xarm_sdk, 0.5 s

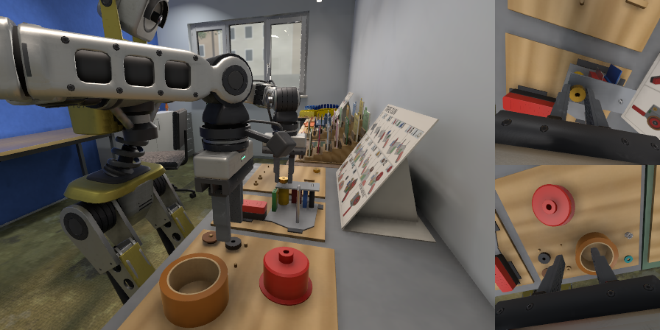R 410 -268 124, 0 0 -100, 1 -100 0, 44. L 438 59 83, 0 1 -100, 100 6 0, 24. Base. Camera 543 -583 323, -29 91 -30, 95 30 -2
right.set_servo_cartesian([409.8, -267.6, 123.6, 179.9, 0.0, 0.6])
right.set_gripper_position(342)
left.set_servo_cartesian([437.8, 59.4, 82.9, -179.8, -0.3, 93.6])
left.set_gripper_position(189)
base.move(0.0, 0.0, 0.0)

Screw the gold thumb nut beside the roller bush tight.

right.set_servo_cartesian([409.9, -267.5, 123.2, 179.9, 0.0, 0.6])
left.set_servo_cartesian([438.1, 60.4, 82.9, -179.9, -0.3, 27.0])
left.set_gripper_position(0)
base.move(0.1, 0.0, 0.0)
